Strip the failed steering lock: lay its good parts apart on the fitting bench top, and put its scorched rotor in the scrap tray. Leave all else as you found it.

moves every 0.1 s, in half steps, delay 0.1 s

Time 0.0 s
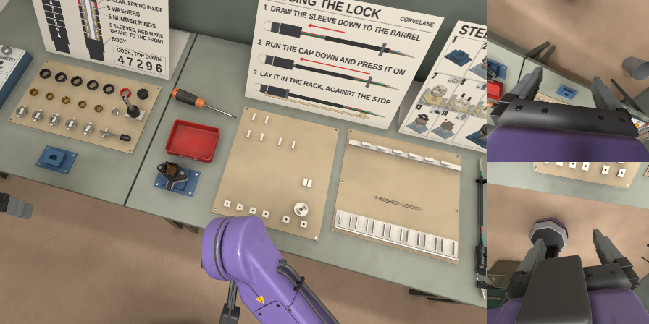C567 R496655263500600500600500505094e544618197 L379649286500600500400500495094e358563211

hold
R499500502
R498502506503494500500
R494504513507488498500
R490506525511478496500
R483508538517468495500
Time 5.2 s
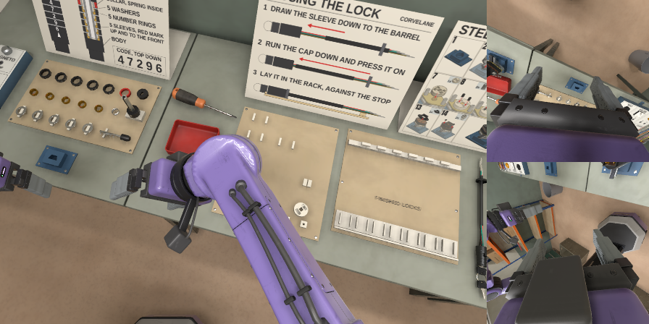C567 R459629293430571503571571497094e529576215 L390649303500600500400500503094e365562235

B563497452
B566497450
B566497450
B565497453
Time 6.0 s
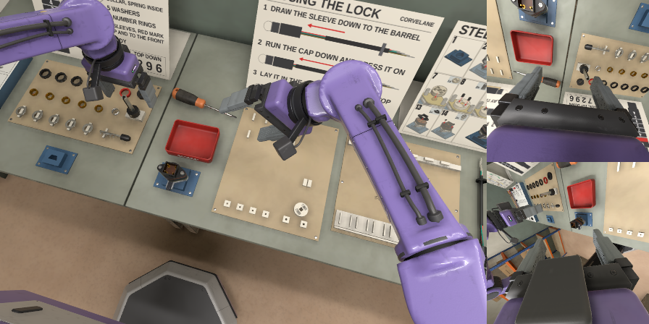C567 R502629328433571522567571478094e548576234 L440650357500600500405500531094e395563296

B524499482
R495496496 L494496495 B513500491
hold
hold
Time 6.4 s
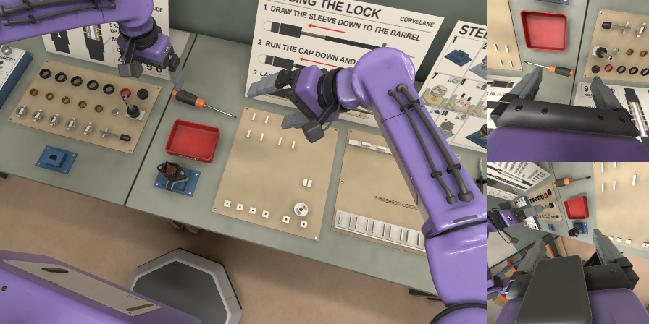C567 R511629333434571525566571475094e551576236 L449650365500600500406500535094e400562304

R497498498
hold
hold
hold
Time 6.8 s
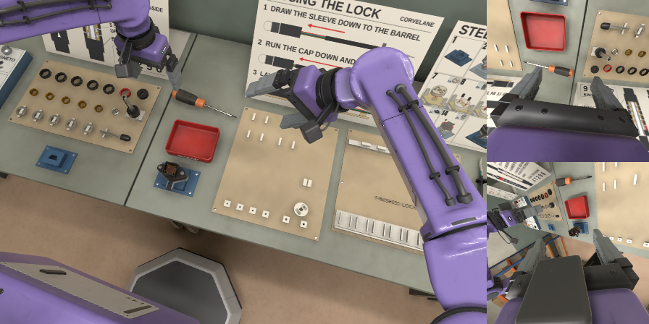C567 R510629332434571525566571475094e550576236 L448649364500600500406500535094e400562304

hold
L500500500500502500460
L506508505500518500460
L515518510500538500470
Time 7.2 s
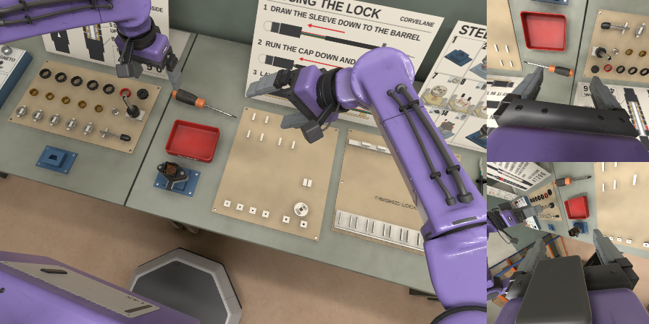C567 R510629332434571525566571475094e551576236 L449649364500600500406500535074e400562304

L526530516500566500500
L534540522500588500500
L540546527500606500500
L543552529501616498500
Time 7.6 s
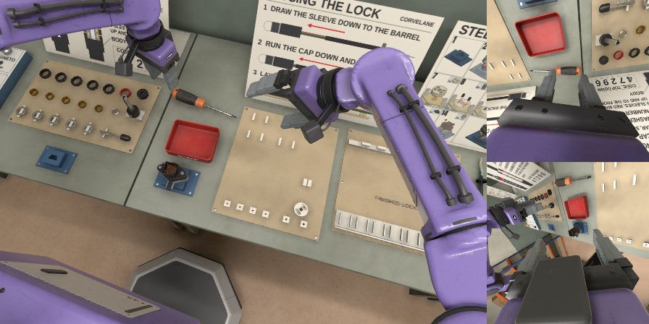C567 R510629332434571525566571475094e550576236 L453654367500600500423500564044e400567309

L546554529501620498500
L546554529501620498500
L543550526501614498500
L538546526501602498500
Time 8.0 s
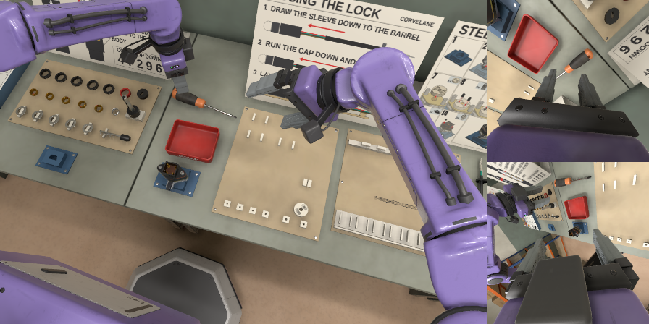C567 R510629333434571525566571475094e551576236 L460663372500600500483500599044e403580317

L531536519501580498500
L522526515503558500500
L514514508503532500500
hold
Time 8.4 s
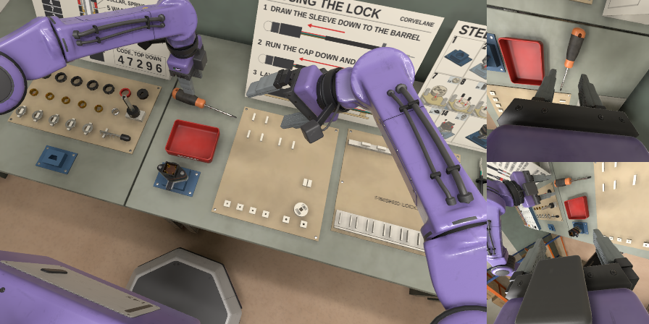C567 R510629333434571525566571475094e550576236 L466669375500600500535500594044e406590321

L503502500500504500500
L500500500
hold
hold
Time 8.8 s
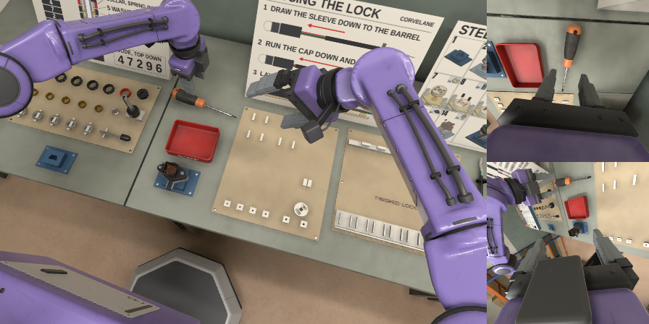C567 R510629332434571525566571475094e551576236 L467670376500600500541500591044e407592321

L500524500
L500550500
L500580500
L499592502500498500500
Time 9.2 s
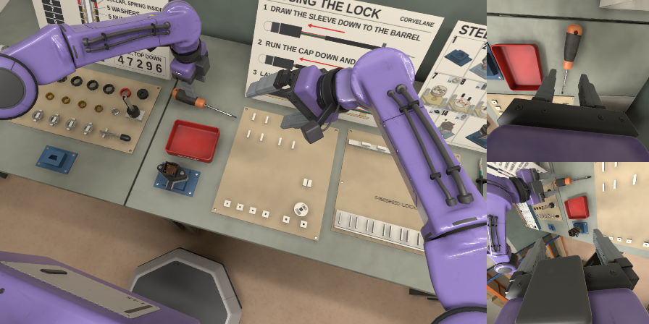C567 R510629332434571525566571475094e551576236 L467677376500600500541500591044e408596322

L499588502
L499574502
L500560500
L501550498
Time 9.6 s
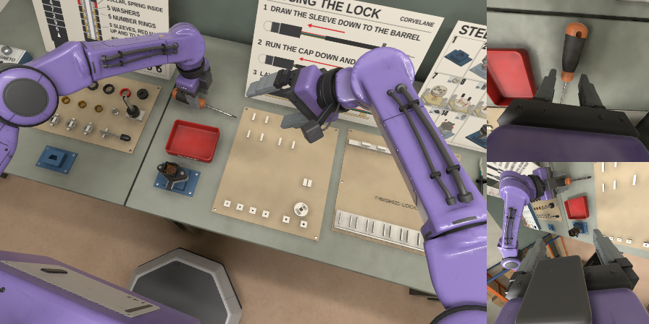C567 R510629333434571525566571475094e551576236 L467691376500600500540500592044e410604323

L500532500
L500516500
hold
hold
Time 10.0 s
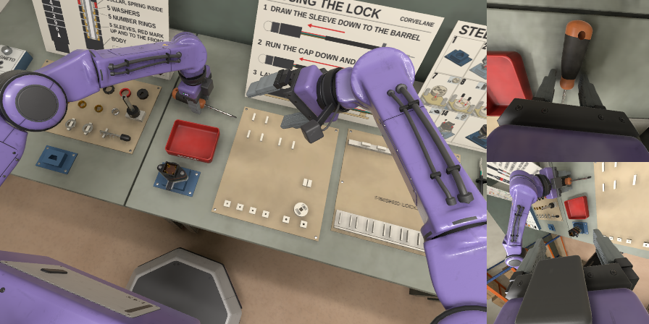C567 R510629333434571525566571475094e551576236 L467695376500600500540500592044e411607323

hold
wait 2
L500500500500500500460
L500500500500500500460
L500500500500500500473
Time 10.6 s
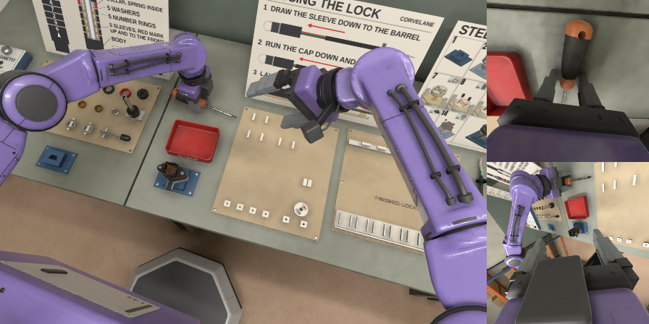C567 R510629333434571525566571475094e551576236 L467695376500600500540500592027e411607323

hold
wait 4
L500476500
L500454500
L500432500
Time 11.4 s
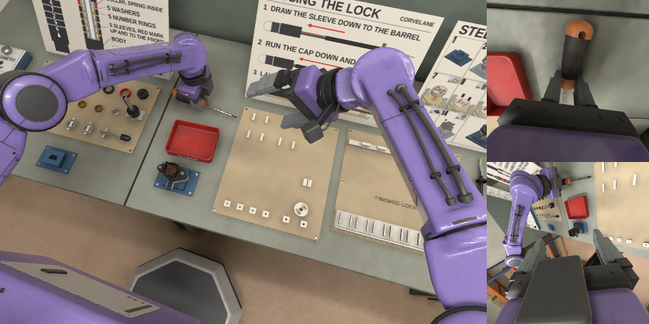C567 R510629333434571525566571475094e551576236 L467695376500600500540500592027e411606323

L498430499e483458496
L498448499e483472499
Le492488501
hold
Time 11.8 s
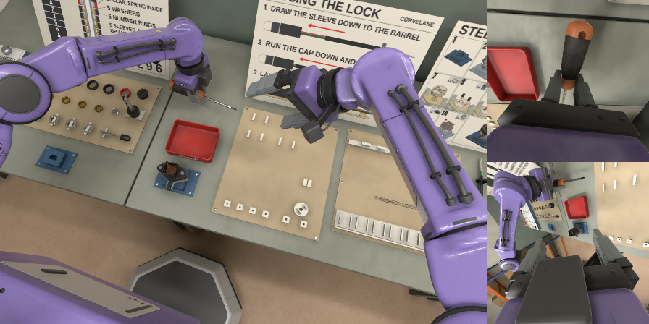C567 R510629332434571525566571475094e551576236 L467684376500600500540500592027e409599323

L500498500
hold
L500494497
L496478489
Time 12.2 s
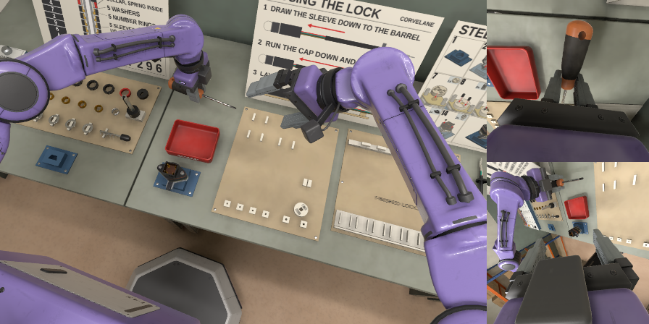C567 R510629333434571525566571475094e551576236 L467683376500600500540500592027e408599323

L493458477500496497500
L490446464498470493500
R497498498500500500460 L491442454492440488500
R488496498500500500460 L490444448487412484500
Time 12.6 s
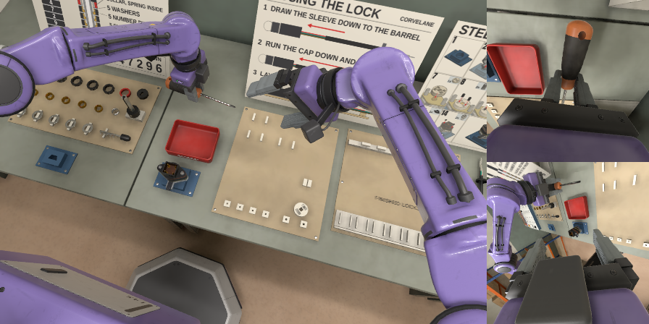C567 R510629333434571525566571475094e551576236 L466677373501600500536499593027e405592322

R476496498500500500462 L490446446481394482500
R460492499 L489448443477386481500
R446490498 L487448439471382482500
R431486496 L483446438465382483500
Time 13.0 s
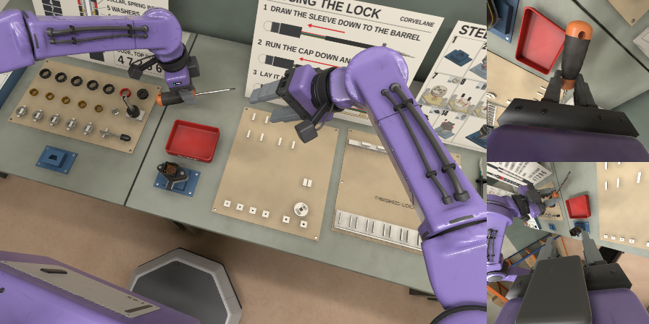C567 R507628333434571525566571475052e550575236 L464668364513599496479507598027e399578318

R420484498 L480446438461384484500
R413482497 L474448443457386486500
R407482498 L468450447453386488500
R406482496 L462452452449388490500
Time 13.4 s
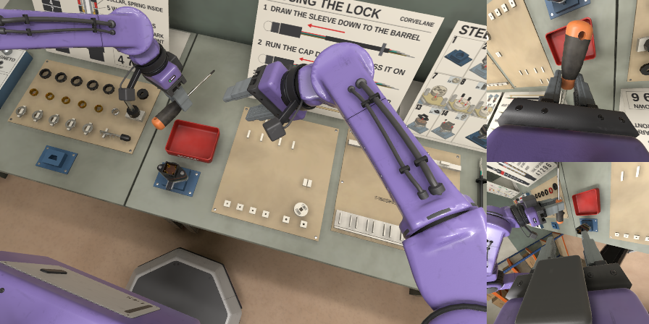C567 R494626332434571525566570475052e546571238 L461659353528595490424529558027e391566311

R404480498 L458454456445390492500
R404482495 L456456462441392494500
R406482496 L453458465435394495500
R410484497 L449460467433398495500
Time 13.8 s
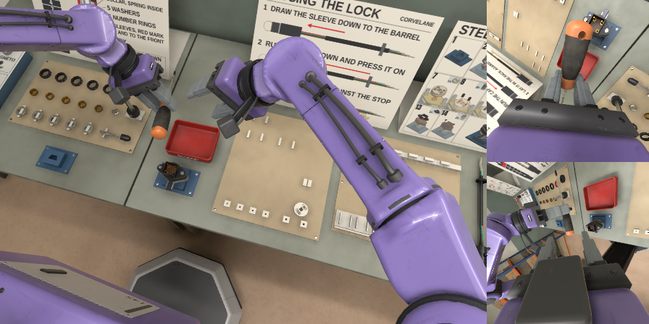C567 R478623332434571525566570475052e540566240 L454651346542589485409541489027e381557304

R417482498 L447462470431400496500
R428486497 L446464475432408499500
R440488495 L447468476433418500500
R456492498 L458474482444436499500
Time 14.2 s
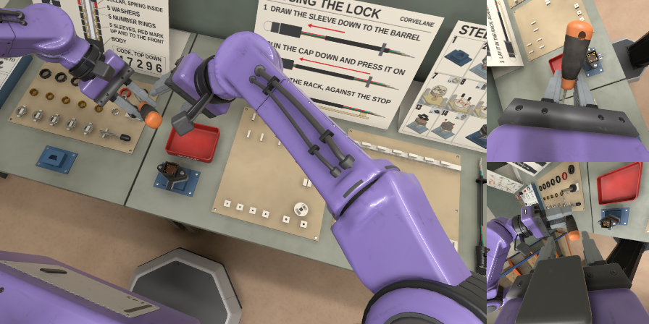C567 R463620331434571525566570475052e534562244 L445644340556581480437525426027e371553297

R468494498 L469480488459456500500
R483496499 L482490493476476501500
R493498499
hold
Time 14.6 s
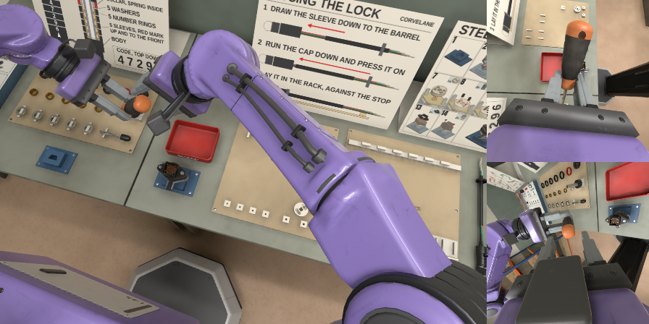C567 R456619331434571525566570475052e530560245 L439641338562575477464502407027e366552294

hold
hold
hold
R482518506
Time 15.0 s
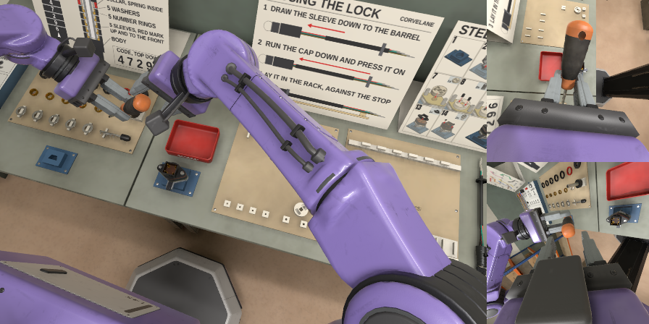C567 R456619331434571525566571475052e530560245 L439641338562575477465500406027e366552294

R464538513 L500498500
R447558519
R439564523
R443560521501500498500
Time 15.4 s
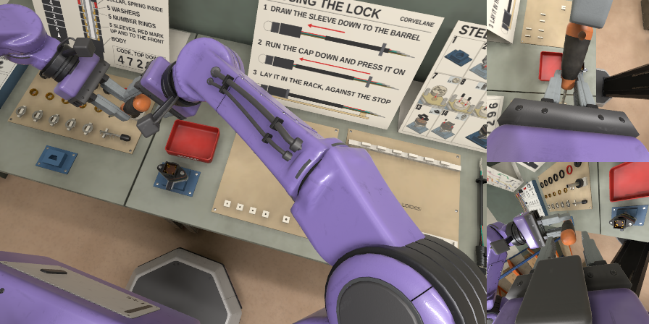C567 R450625333434571524566571475052e528561250 L439641338562575477465500406027e366552293

R451552517
R468532511
hold
hold
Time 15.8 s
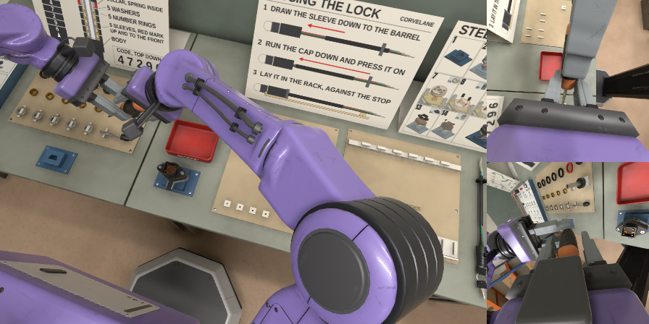C567 R442633336434571525567570475052e522563258 L439641338562575477465500406027e366552293

hold
R501500498500500500460
R500500500500500500460
R500500500500500500468
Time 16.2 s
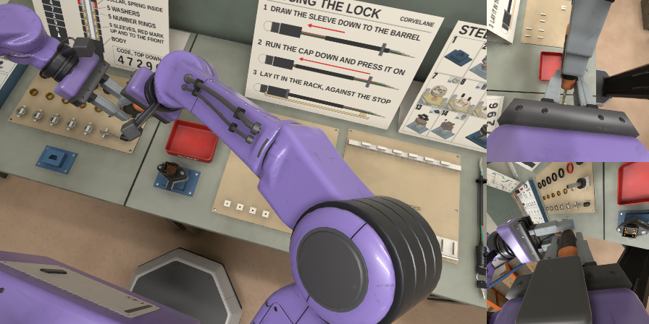C567 R442634336434571525567570475031e522563258 L439641338562575476464500407027e366552293

hold
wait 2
L500500500500500500523
R500500500
hold
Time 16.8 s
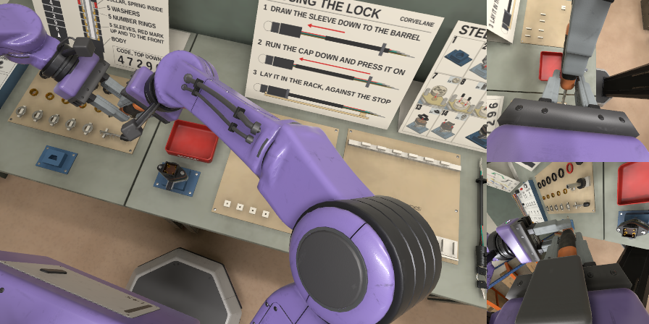C567 R442634336434571525567570475031e522563258 L439641338562575476465500407047e366552293

hold
L494492501
L481478505
L462470506500498497500
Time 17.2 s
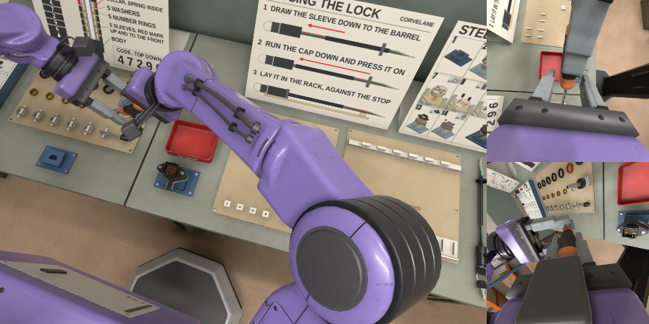C567 R442634336434571525567570475031e522563258 L439640338562575476464500407050e366552293

L440472498
R499498494499498494500 L435500479499496494500
R501498486501494486500e482486491 L441546455498496493500
R502496471502486471500e464470481 L459588442496494489500
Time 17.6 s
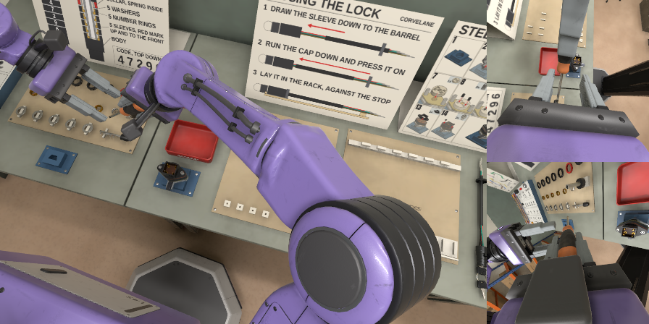C567 R442634336435572524568569476031e521563258 L429637337564573478466501406050e360551289

R502496458501478457500 L476612440496494489500
R504494447500472446500 L493622451496494489500
R506494441497468439500 L510628465495494491500
R507492439494466437500 L527630476496494492500
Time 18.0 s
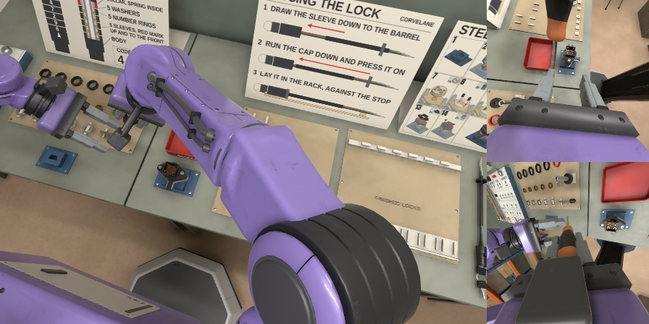C567 R443633329453586517586550486031e513556254 L426656327570568478470501405050e351556293

R509494441491464437500 L541630481498494493500
R510496446489462440500 L548622485499496494500
R510498452485464445500e430496501 L551608487
R508506461486472456500e459506513 L546586488
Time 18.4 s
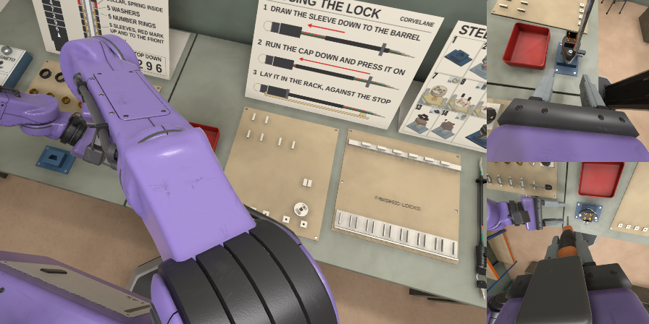C567 R444632319485599506599515505031e498551249 L432678324573564478472500404050e349573311

R503518467490482474500e486508514 L537562491
R502524476496492489500e500504510 L527540496
R500516484
L507506498
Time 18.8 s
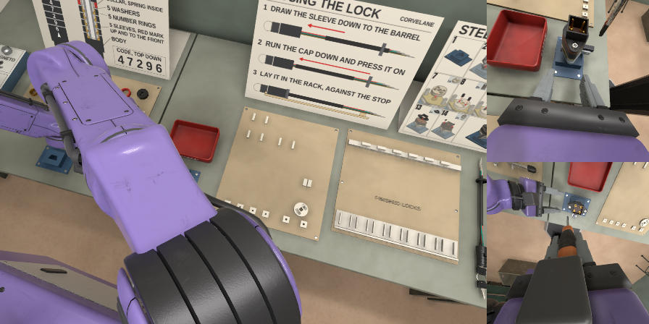C567 R445635313500600500599500515031e493551251 L438689322574564479472500404050e351585320

hold
hold
L500500500
R502500501500514500500
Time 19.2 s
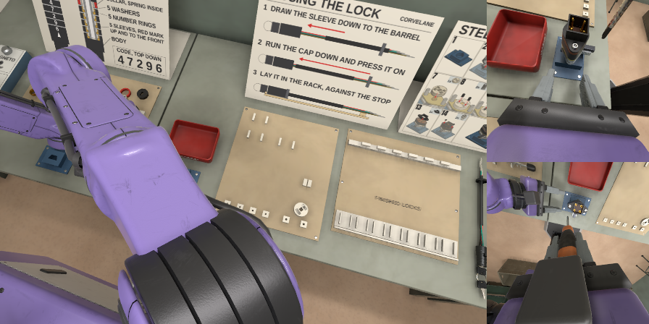C567 R444635313500600500599500515031e493551251 L439690322574564479472500404050e351586321

R502500501500542500500e497500498
R500500500500574500500e498500499
R500498500500598500500e503502502
R500498500500612500500e498500499
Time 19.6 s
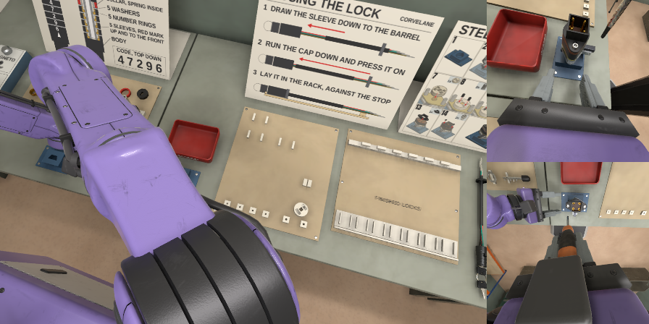C567 R445635313500600500599500486031e493551251 L439690322574564479472500404050e351586321

R502500501500616500500e498500499
R501500498500618500500e500500500
R500500500500620500500e504500501
R500500500500612500500e500500500
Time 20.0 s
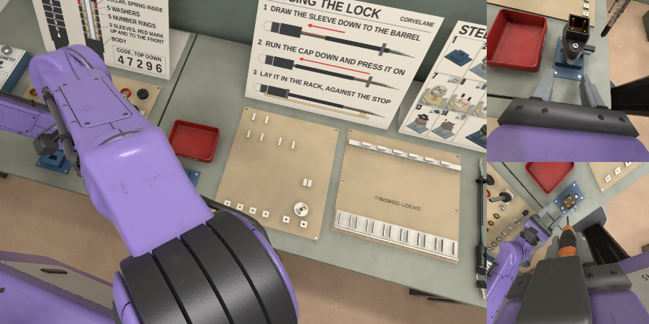C567 R445635313500600500567500426031e492551251 L439690322574564479472500404050e351586321

R502500501500598500500
R502498501500572500500
R500498500500542500500
hold
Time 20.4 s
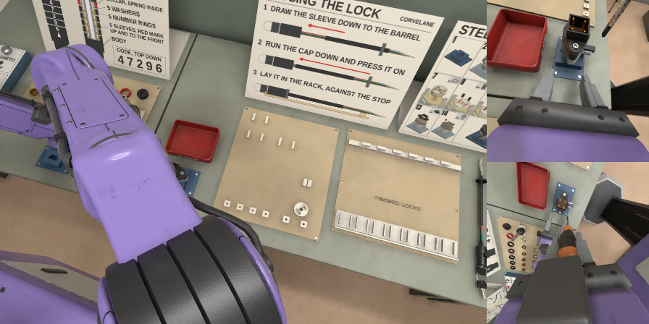C567 R445635313500600500519500402031e491551250 L439690322574564479472500404050e351586321

hold
hold
R506510518
R510520536
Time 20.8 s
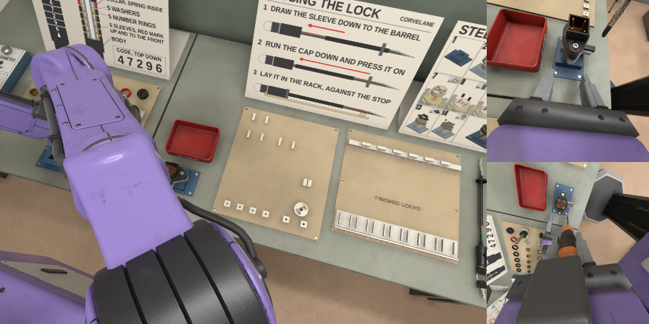C567 R445635313500600500515500401031e489550249 L439690322574564479472500404050e351586321

R510526542502500501500e503520535
R508526535
R505524519
R502520507501492498500
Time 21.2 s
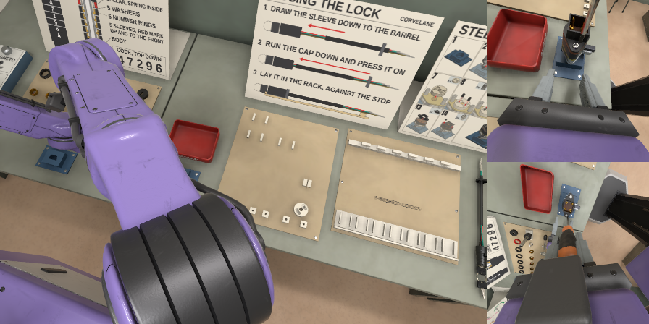C567 R446640320500600500515500401031e489553254 L439690322574564479472500404050e351586321

R500514500501452498500
R501508498500406500500e544518528
R501506498500372500500e563526537
R503506500499360502500
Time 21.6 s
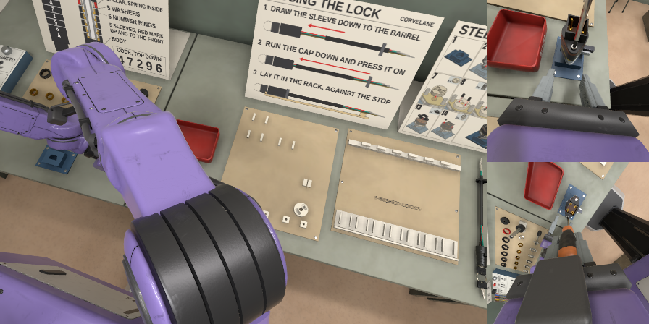C567 R446641320500600501546501411031e492555257 L439689322574564479472501404050e351586321

R503506500498356499500e566540542
R501506498498354499500
R500506500498354499500
R500504500499362502500e551552538
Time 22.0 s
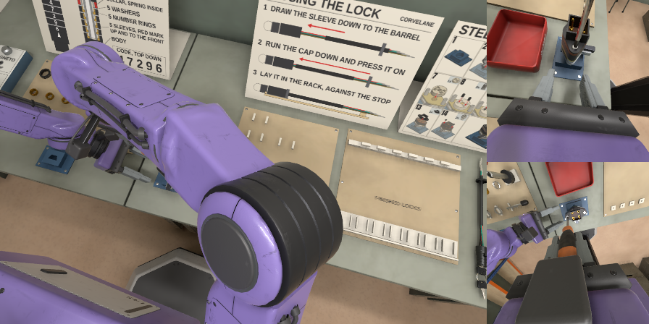C567 R447642320500600500597500477031e503561263 L439690322574564479472500404050e351586321

R500504500499402502500
hold
hold
hold
